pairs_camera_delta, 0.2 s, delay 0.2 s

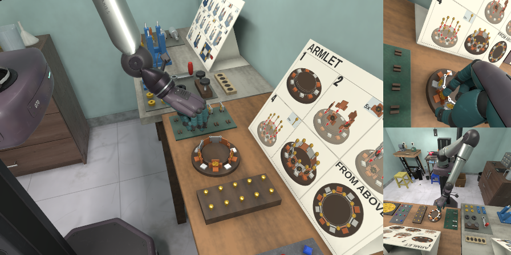R 11 -2 719, 14 77 62, 95 6 -30, 10, tips 15 29 125, 15 65 125, 6 44 74, -10 40 66, -21 39 59. Base. Camera 525, -7 -76 -64

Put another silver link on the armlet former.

position x=-27 y=-65 z=+97 rotation rx=-1.7 ry=-24.0 rz=-14.6 thumb thumb_x=+0 thumb_y=+0 thumb_z=+0 index index_x=+0 index_y=+0 index_z=+0 middle middle_x=+0 middle_y=+0 middle_z=-1 ring ring_x=+0 ring_y=+0 ring_z=+0 little little_x=+1 little_y=+0 little_z=-1
